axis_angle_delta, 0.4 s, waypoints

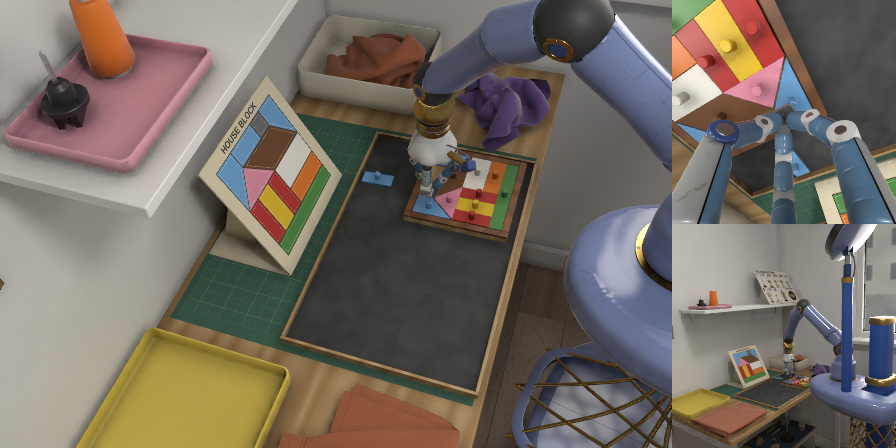R 524 -21 80, 0 0 -100, 74 67 0, 7, tips 0 -11 146, 10 6 146, -10 6 146. Base. Camera 134 822 1092, 38 -51 -77, -85 -52 -8

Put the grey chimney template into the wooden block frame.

position: 2.1 -5.9 0.0; rotation: -0.36 -0.50 -0.79 0.6; gripper: 0.0; thumb: 0.0 1.2 -0.6; index: -1.6 -0.9 -1.0; middle: 1.6 -0.9 -1.0
base: 0.0 0.0 0.0
